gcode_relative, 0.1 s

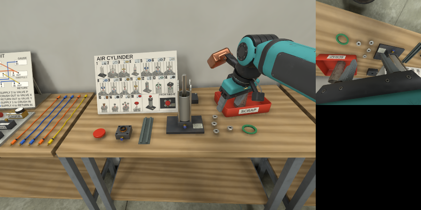R 476 2 155, 29 7 -95, -23 97 1, 70. Base. Camera -18 317 539, 83 -10 -56, -17 -98 -9

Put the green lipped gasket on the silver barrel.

G91 G1 X0.4 Y-17.2 Z-12.0 A-0.8 B2.4 C2.5 S69.8
